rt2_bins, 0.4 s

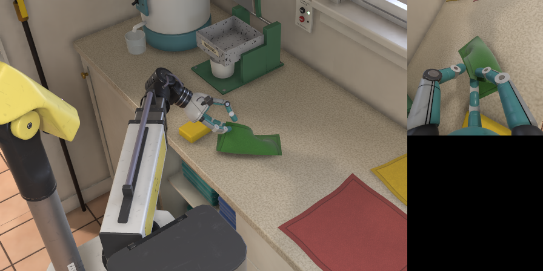R 312 -468 977, -55 -56 -61, 2 73 -69, 15, tips 0 -28 147, 8 4 146, -8 3 146. Camera -737 270 2114, 63 -39 -67, -57 -82 -6

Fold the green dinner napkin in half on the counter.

0 127 128 130 125 127 123 234 128 128 128 128 128 128 128 128 128
